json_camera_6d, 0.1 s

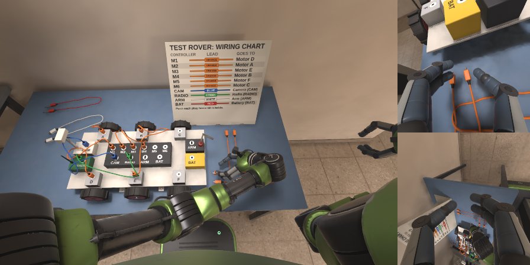R 546 28 631, -20 10 98, 7 99 -8, 24, tips 0 -22 145, 12 20 147, -12 20 146. L 95 152 818, -77 36 53, 21 -64 74, 36, tips 0 27 146, 12 -27 147, -12 -27 147. Base. Head -1 60. Camera 1647, 0 -50 -87
{"right": {"position": [0.546, 0.028, 0.631], "rotation": [0.978, -0.051, 0.202, 0.069, 0.994, -0.084], "gripper": 0.024, "thumb": [0.000, -0.022, 0.145], "index": [0.012, 0.020, 0.147], "middle": [-0.012, 0.020, 0.146]}, "left": {"position": [0.095, 0.152, 0.818], "rotation": [-0.605, -0.677, -0.418, 0.207, -0.641, 0.739], "gripper": 0.036, "thumb": [0.000, 0.027, 0.146], "index": [0.012, -0.027, 0.147], "middle": [-0.012, -0.027, 0.147]}, "base": [0.000, 0.000, 0.000], "head": [-0.026, 1.047]}

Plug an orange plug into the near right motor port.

{"right": {"position": [0.546, 0.028, 0.631], "rotation": [0.978, -0.052, 0.201, 0.070, 0.994, -0.084], "gripper": 0.024, "thumb": [0.000, -0.021, 0.145], "index": [0.012, 0.020, 0.147], "middle": [-0.012, 0.020, 0.146]}, "left": {"position": [0.095, 0.165, 0.840], "rotation": [-0.608, -0.679, -0.410, 0.218, -0.640, 0.736], "gripper": 0.031, "thumb": [0.000, 0.019, 0.143], "index": [0.012, -0.021, 0.146], "middle": [-0.012, -0.022, 0.146]}, "base": [0.000, 0.000, 0.000], "head": [-0.026, 1.047]}
